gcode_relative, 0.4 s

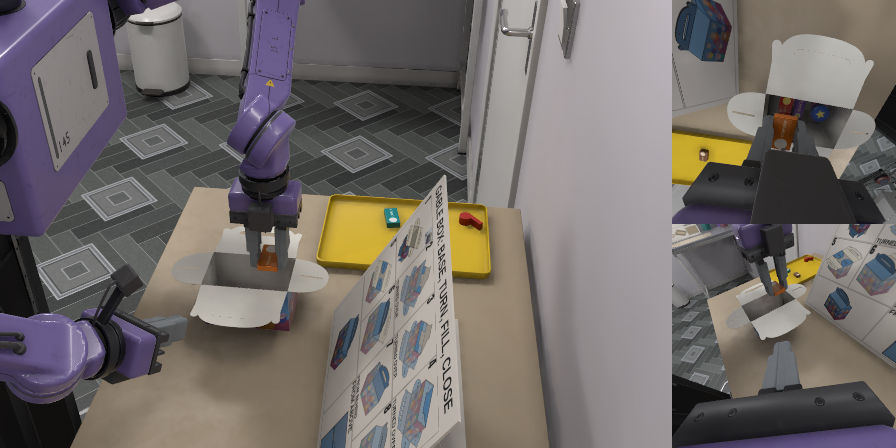R 310 -223 141, 37 79 -50, 91 -42 0, 0. L 393 -33 115, 0 0 -100, -100 0 0, 29. Base. Camera 601 -916 837, -10 80 -59, 99 12 0

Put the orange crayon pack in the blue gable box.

T1 G91 G1 X0.0 Y0.0 Z0.0 A0.0 B0.0 C0.0 S0.4
T2 G91 G1 X-0.9 Y-1.2 Z-3.8 A0.0 B0.0 C0.0 S26.5
